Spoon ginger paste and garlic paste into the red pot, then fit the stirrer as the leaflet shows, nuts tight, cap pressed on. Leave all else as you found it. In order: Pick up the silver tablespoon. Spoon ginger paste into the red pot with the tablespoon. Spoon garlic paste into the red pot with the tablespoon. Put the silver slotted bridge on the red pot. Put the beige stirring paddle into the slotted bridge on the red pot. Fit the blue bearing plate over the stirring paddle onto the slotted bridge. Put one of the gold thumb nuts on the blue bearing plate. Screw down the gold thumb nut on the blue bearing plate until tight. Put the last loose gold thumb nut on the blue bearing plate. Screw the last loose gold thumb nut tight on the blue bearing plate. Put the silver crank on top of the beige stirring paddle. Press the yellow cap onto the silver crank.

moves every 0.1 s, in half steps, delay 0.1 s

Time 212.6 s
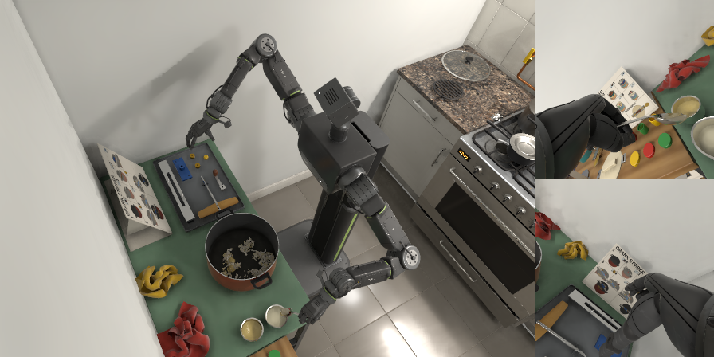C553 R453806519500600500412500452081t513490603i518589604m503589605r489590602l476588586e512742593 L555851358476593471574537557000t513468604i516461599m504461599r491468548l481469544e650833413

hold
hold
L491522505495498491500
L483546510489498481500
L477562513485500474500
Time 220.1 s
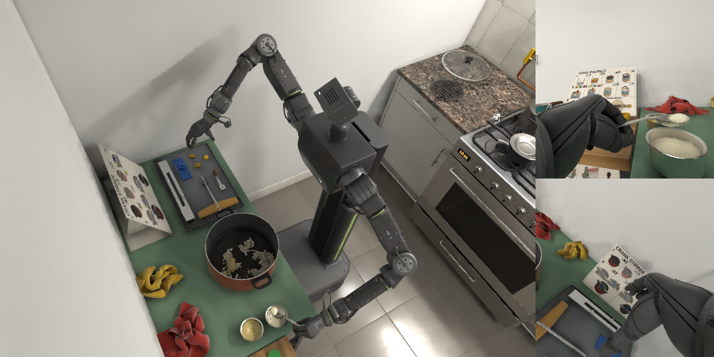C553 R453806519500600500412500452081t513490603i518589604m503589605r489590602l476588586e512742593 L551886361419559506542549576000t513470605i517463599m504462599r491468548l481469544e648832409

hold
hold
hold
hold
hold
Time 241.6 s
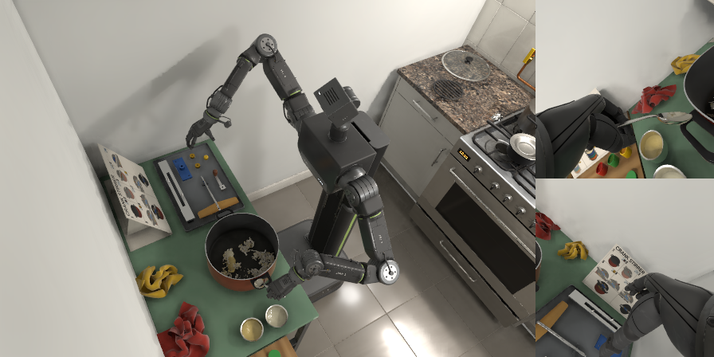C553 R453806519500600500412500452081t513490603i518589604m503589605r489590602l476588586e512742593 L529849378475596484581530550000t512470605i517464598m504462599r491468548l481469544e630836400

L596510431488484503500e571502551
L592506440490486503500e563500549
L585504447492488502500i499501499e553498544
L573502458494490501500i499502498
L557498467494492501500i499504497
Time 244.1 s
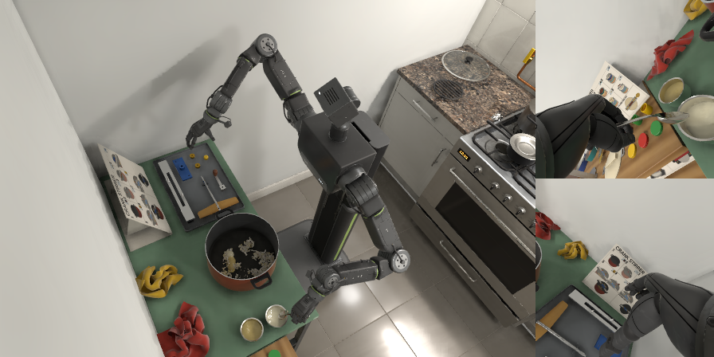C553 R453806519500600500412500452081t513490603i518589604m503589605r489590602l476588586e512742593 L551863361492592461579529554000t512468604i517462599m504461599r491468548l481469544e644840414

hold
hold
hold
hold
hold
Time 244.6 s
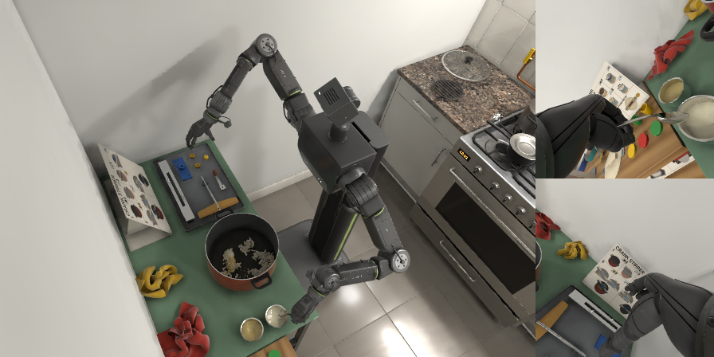C553 R453806519500600500412500452081t513490603i518589604m503589605r489590602l476588586e512742593 L551863361492592461579529554000t512468604i517462599m504461599r491468548l481469544e644840414

hold
hold
hold
hold
hold
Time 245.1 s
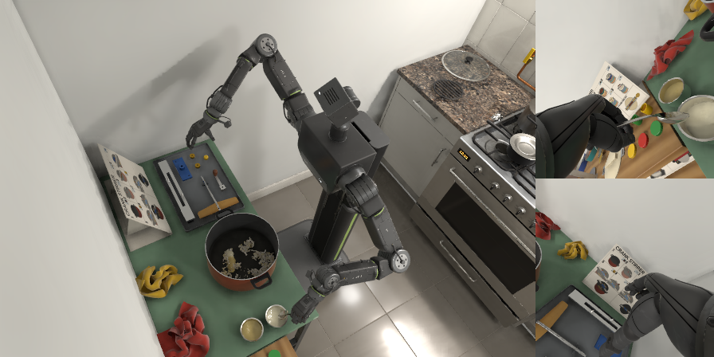C553 R453806519500600500412500452081t513490603i518589604m503589605r489590602l476588586e512742593 L551863361492592461579529554000t512468604i517462599m504461599r491468548l481469544e644840414

hold
L499522503496500493500
L496546505494502490500
L494560506493502488500
L492558507494502490500
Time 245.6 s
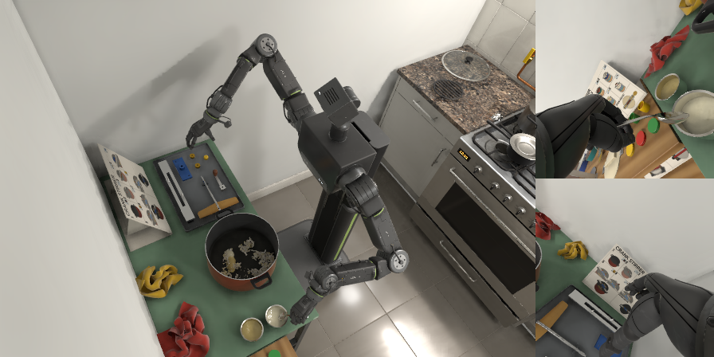C553 R453806519500600500412500452081t513490603i518589604m503589605r489590602l476588586e512742593 L551867361496591459580527553000t512468604i517462599m504461599r491468548l481469544e643841415

L496552505
L498548501500500500500
L503542498508500514500
L510538497515500526500
L514534497520500535500
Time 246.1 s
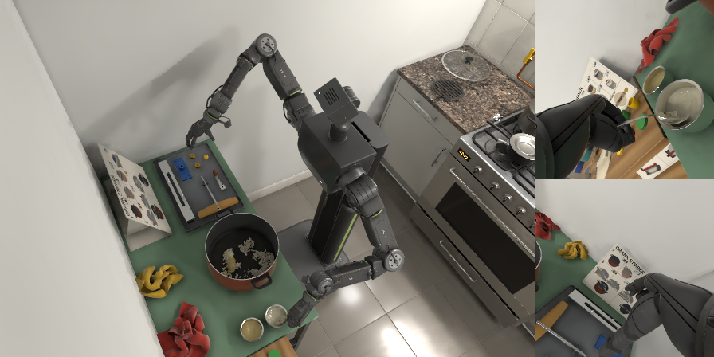C553 R453806519500600500412500452081t513490603i518589604m503589605r489590602l476588586e512742593 L550878361495592460581527553000t512468604i517462599m504461599r491468548l481469544e641845418

L514532497522500538500
L513530495523500540500
L499492503496500493500
hold
hold
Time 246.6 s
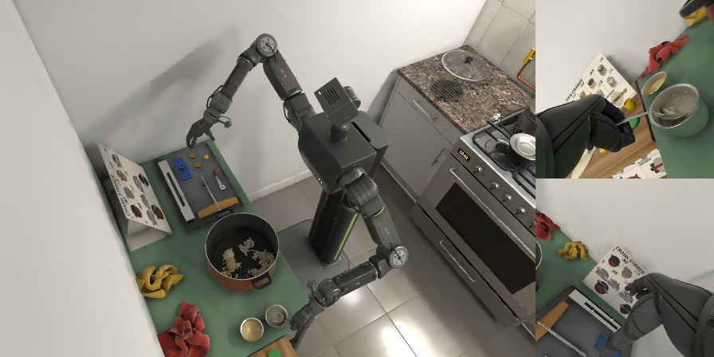C553 R453806519500600500412500452081t513490603i518589604m503589605r489590602l476588586e512742593 L551883361480593469576534555000t512468604i517462599m504461599r491468548l481469544e645844421

hold
hold
hold
hold
hold
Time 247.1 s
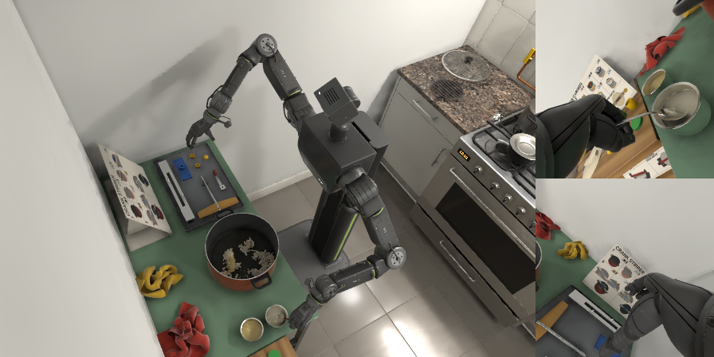C553 R453806519500600500412500452081t513490603i518589604m503589605r489590602l476588586e512742593 L550881361486593466578532554000t512468604i517462599m504461599r491468548l481469544e643845421

L501504495506500510500
L504512491510498522500
L507522492515498530500
L509526495520500535500
L508530498522500538500
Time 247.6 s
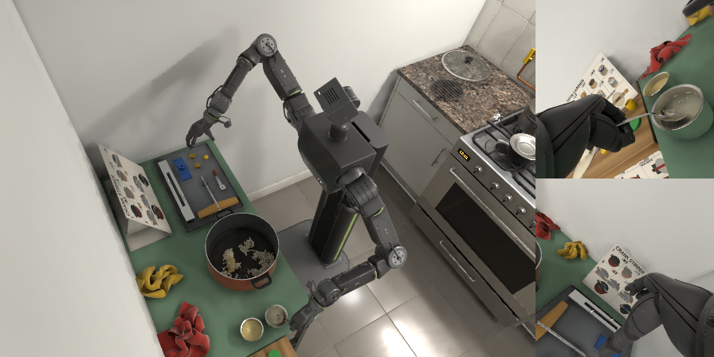C553 R453806519500600500412500452081t513490603i518589604m503589605r489590602l476588586e512742593 L550884360475593472573537557000t512468604i517462599m504461599r491468548l481469544e644845421

L506534499522500538500
L503534501522500538500
L501534502522500538500
L503532501522500538500
L504528500522500538500
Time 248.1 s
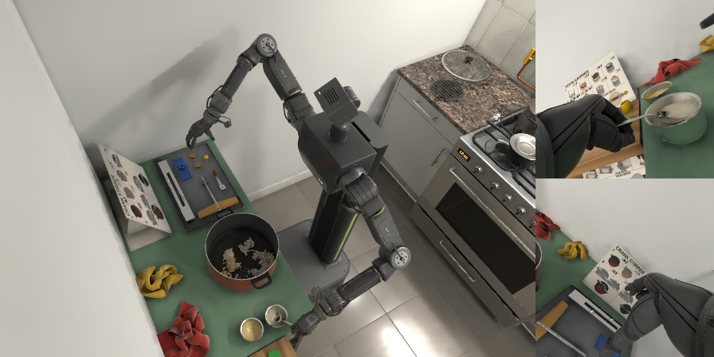C553 R453806519500600500412500452081t513490603i518589604m503589605r489590602l476588586e512742593 L550891361450586487562546564000t512468604i517462600m504461599r491468548l481469544e646842419

L508524498522500538500
L507518496523498540500
L507512496523498540500
L503504498522500538500
L504496500520502535500
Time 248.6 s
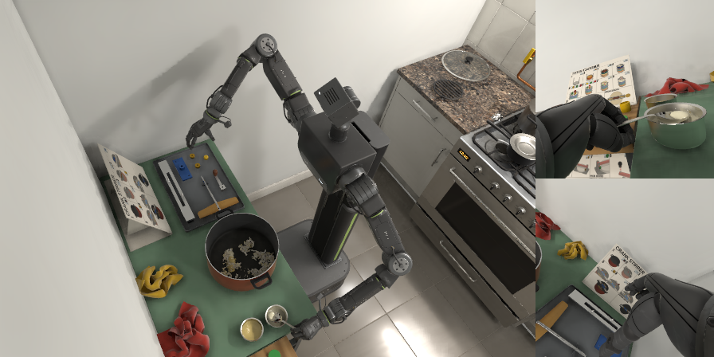C553 R453806519500600500412500452081t513490603i518589604m503589605r489590602l476588586e512742593 L550895360428569500548550572000t512468604i517462600m504461599r491468548l481469544e645836411

L504484502519502528500
L507462500509500516500
L510448501502500503500
L508454502498500497500
L504472502
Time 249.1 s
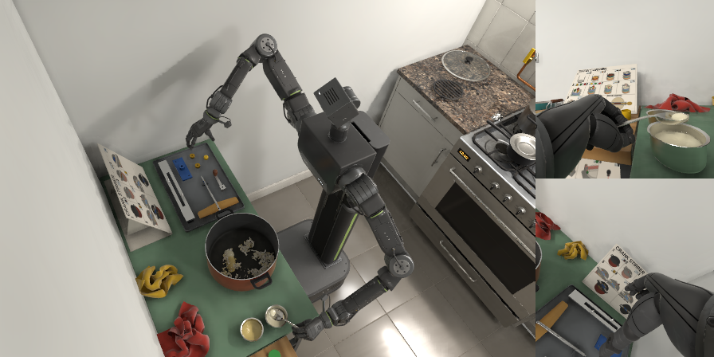C553 R453806519500600500412500452081t513490603i518589604m503589605r489590602l476588586e512742593 L551889360419558506541550576000t512468604i517462600m504461599r491468548l481469544e645833407

hold
hold
hold
hold
hold
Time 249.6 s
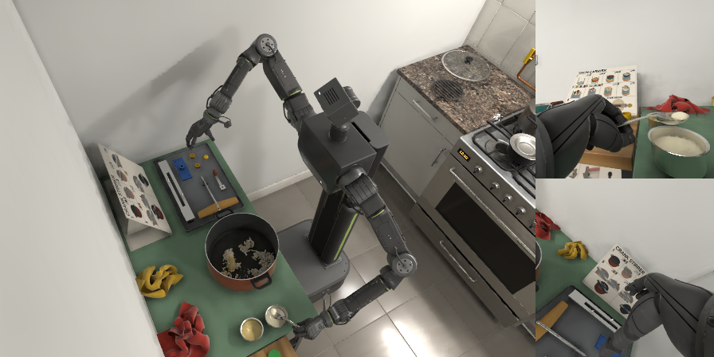C553 R453806519500600500412500452081t513490603i518589604m503589605r489590602l476588586e512742593 L551887360420559506542549576000t512468604i517462600m504461599r491468548l481469544e647831407

hold
hold
hold
hold
hold
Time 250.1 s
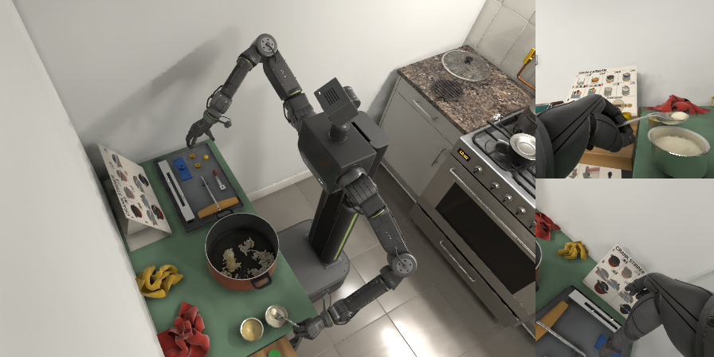C553 R453806519500600500412500452081t513490603i518589604m503589605r489590602l476588586e512742593 L551887360420559506542549576000t512468604i517462600m504461599r491468548l481469544e647831407

hold
hold
hold
hold
hold
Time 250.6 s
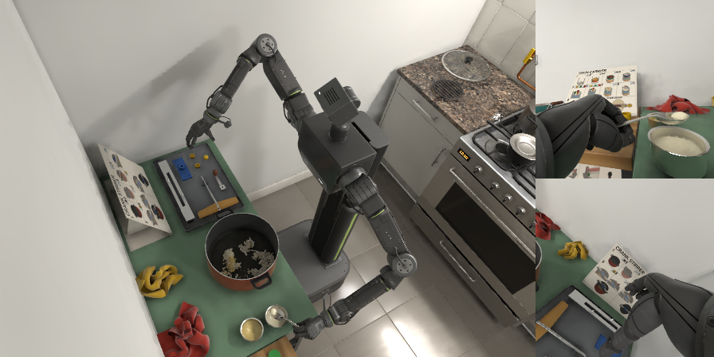C553 R453806519500600500412500452081t513490603i518589604m503589605r489590602l476588586e512742593 L551887360420559506542549576000t512468604i517462600m504461599r491468548l481469544e647831407

hold
hold
hold
hold
hold
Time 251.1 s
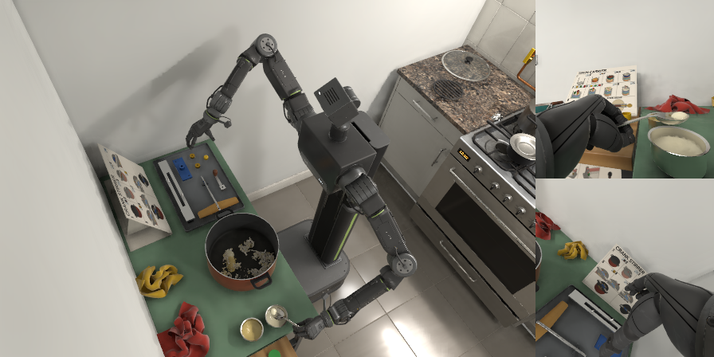C553 R453806519500600500412500452081t513490603i518589604m503589605r489590602l476588586e512742593 L551887360420559506542549576000t512468604i517462600m504461599r491468548l481469544e647831407

hold
hold
hold
hold
hold
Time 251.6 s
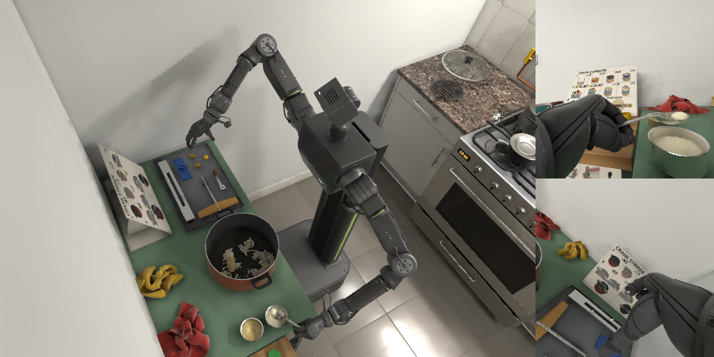C553 R453806519500600500412500452081t513490603i518589604m503589605r489590602l476588586e512742593 L551887360420559506542549576000t512468604i517462600m504461599r491468548l481469544e647831407

hold
hold
hold
hold
hold
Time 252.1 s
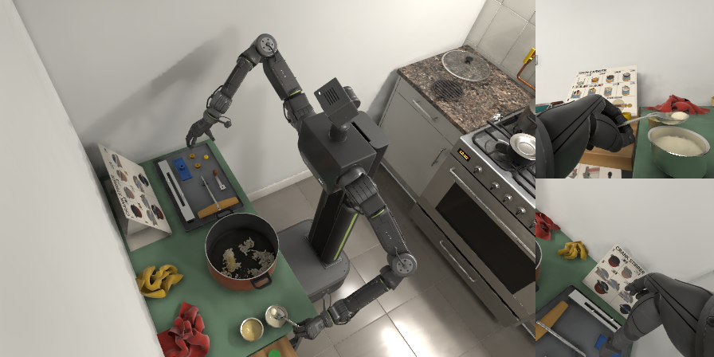C553 R453806519500600500412500452081t513490603i518589604m503589605r489590602l476588586e512742593 L551887360420559506542549576000t512468604i517462600m504461599r491468548l481469544e647831407

hold
hold
hold
hold
hold
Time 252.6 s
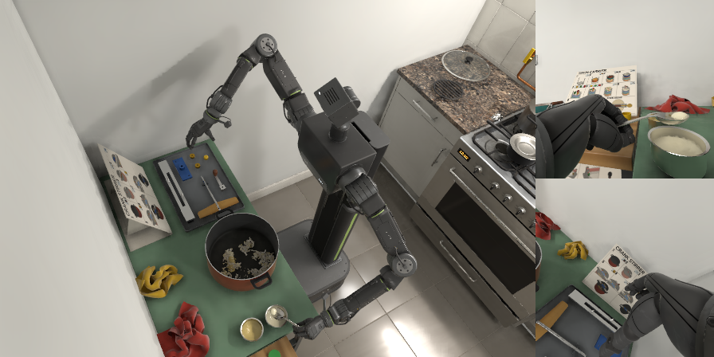C553 R453806519500600500412500452081t513490603i518589604m503589605r489590602l476588586e512742593 L551887360420559506542549576000t512468604i517462600m504461599r491468548l481469544e647831407

hold
hold
hold
hold
hold
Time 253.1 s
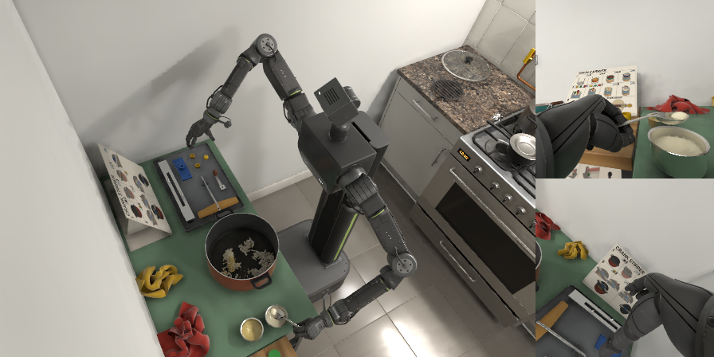C553 R453806519500600500412500452081t513490603i518589604m503589605r489590602l476588586e512742593 L551887360420559506542549576000t512468604i517462600m504461599r491468548l481469544e647831407

hold
hold
hold
hold
hold
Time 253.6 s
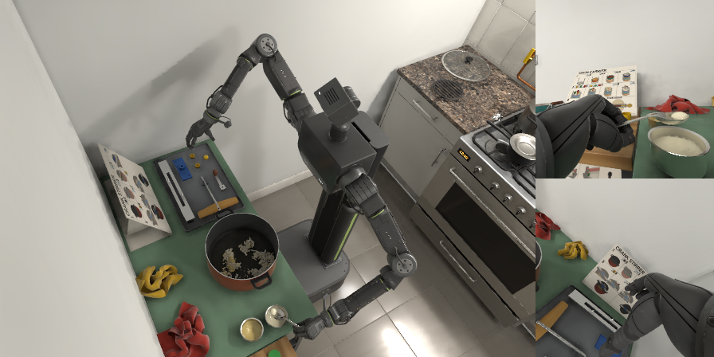C553 R453806519500600500412500452081t513490603i518589604m503589605r489590602l476588586e512742593 L551887360420559506542549576000t512468604i517462600m504461599r491468548l481469544e647831407

hold
hold
hold
hold
hold
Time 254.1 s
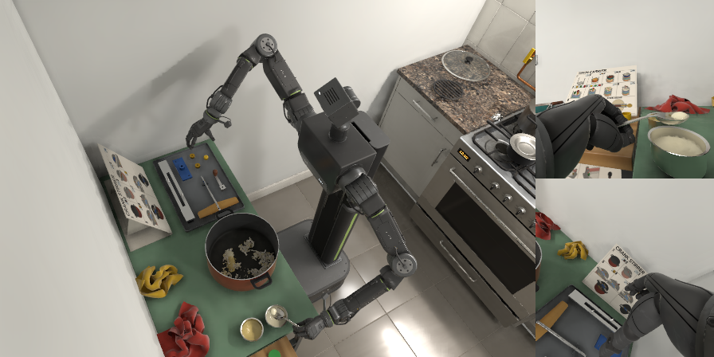C553 R453806519500600500412500452081t513490603i518589604m503589605r489590602l476588586e512742593 L551887360420559506542549576000t512468604i517462600m504461599r491468548l481469544e647831407

hold
hold
hold
hold
hold
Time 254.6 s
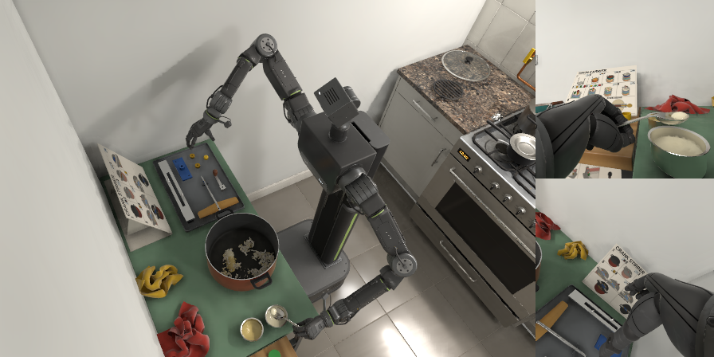C553 R453806519500600500412500452081t513490603i518589604m503589605r489590602l476588586e512742593 L551887360420559506542549576000t512468604i517462600m504461599r491468548l481469544e647831407

hold
L483472510499502498500
L463444519496504498500
L448422525495506496500
L443416526494508494500
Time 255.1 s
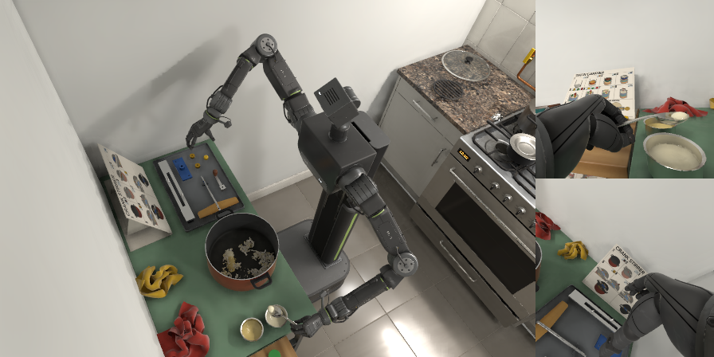C553 R453806519500600500412500452081t513490603i518589604m503589605r489590602l476588586e512742593 L547882362420560506543550575000t512468604i517462600m504461599r491468548l481469544e648831408

L443416526496508493500
L442416528496510493500
L443422537498510492500
L442430547499510491500
L440446560500508488500
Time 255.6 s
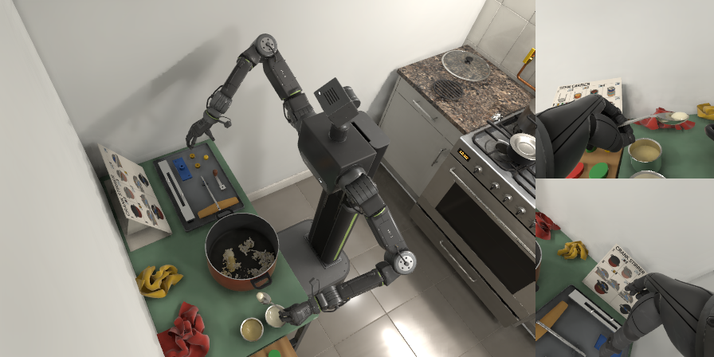C553 R453806519500600500412500452081t513490603i518589604m503589605r489590602l476588586e512742593 L535865368425565509551549571000t512468604i517462600m504461599r491468548l481469544e647834410

L440460569503508485500
L440470576504508484500
L439474579505510481500
L443478577506508483500
L450482570506508483500
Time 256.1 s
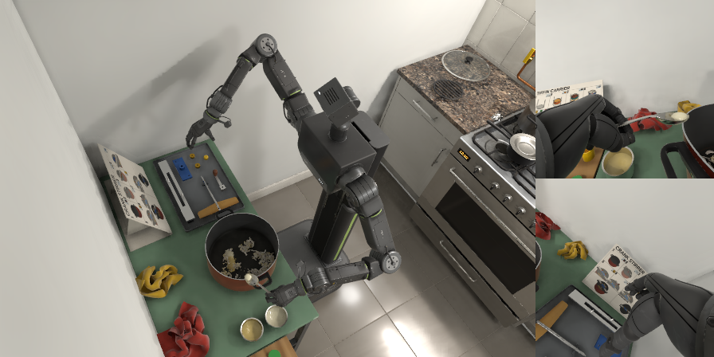C553 R453806519500600500412500452081t513490603i518589604m503589605r489590602l476588586e512742593 L522858384434573515561541568000t512468604i517462600m504461599r491468548l481469544e637846416

L461486557507504484500
L470490547507502484500
L476492539508498482500
L480496537510496478500e454508487
L480498534513494474500e447506484
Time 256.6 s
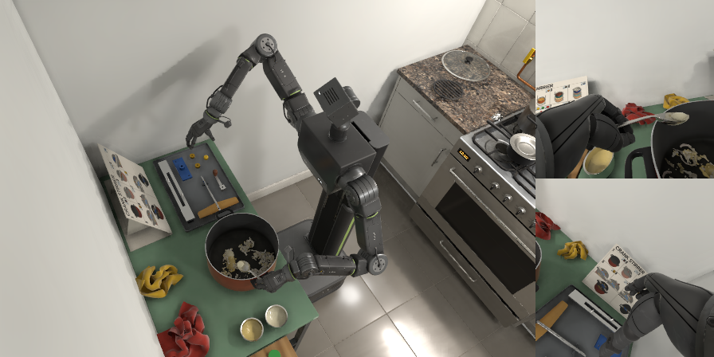C553 R453806519500600500412500452081t513490603i518589604m503589605r489590602l476588586e512742593 L515856395444580520566529569000t512468604i517462600m504461599r491468548l481469544e626851417

L480500534515492470500
L480500534518490467500i500505497
L482502533519486464500i499507495e427492468
L480502534520486463500i499510493e435460431
L483502531518486462500i498511492e450402377
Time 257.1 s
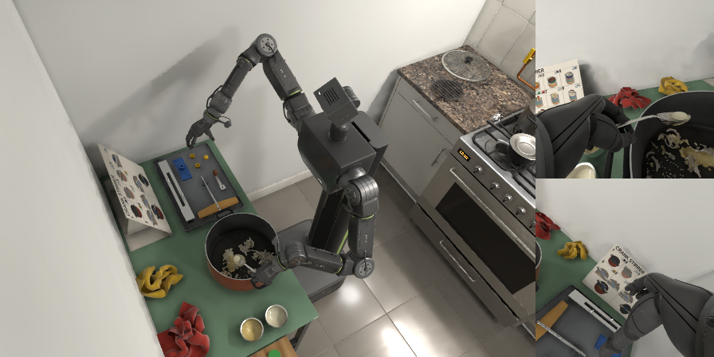C553 R453806519500600500412500452081t513490603i518589604m503589605r489590602l476588586e512742593 L511857403462589527564505576000t513468604i519463599m504461599r491468548l481469544e613852414

L488504523519486464500i497511491e458364358
L496508514517484465500i499512491e457352373
L500510512518484467500e451362403
L498508513516484468500e444378431
L496508514517486469500e439392450
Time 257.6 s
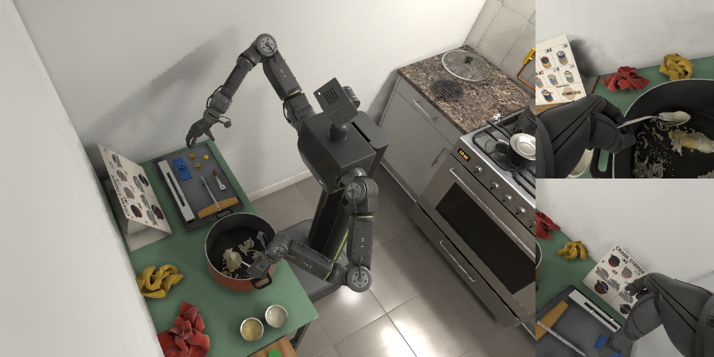C553 R453806519500600500412500452081t513490603i518589604m503589605r489590602l476588586e512742593 L508859408482592534554480582000t512470605i517464598m504462599r491468548l481469544e602829390

L495506515517486469500e437408467
L493506516517486469500e435420480
L492504518517486469500e434428489
L492504518517486469500e434436497
L492504518517486469500e435442503
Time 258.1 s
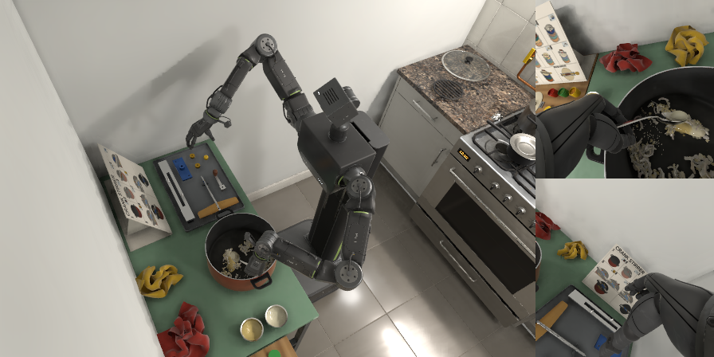C553 R453806519500600500412500452081t513490603i518589604m503589605r489590602l476588586e512742593 L507861412499590544538460583000t512470605i517464597m504462599r491468548l481469544e589809383

L491506517517488469500e436450509
L491506517514488469500e438456513
L492508518514488469500e438460517
L490508519515486470500e438464520
L490508519515486470500e440466523
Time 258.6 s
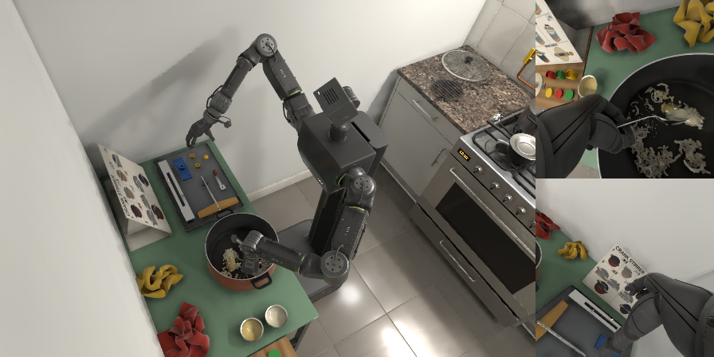C553 R453806519500600500412500452081t513490603i518589604m503589605r489590602l476588586e512742593 L506862417514583554519444581000t512470605i517464597m504462599r491468548l481469544e576799385

L490508519515488473500e443472526
L494502513510492481500e456480520
L498500508
L501500502501498497500
hold
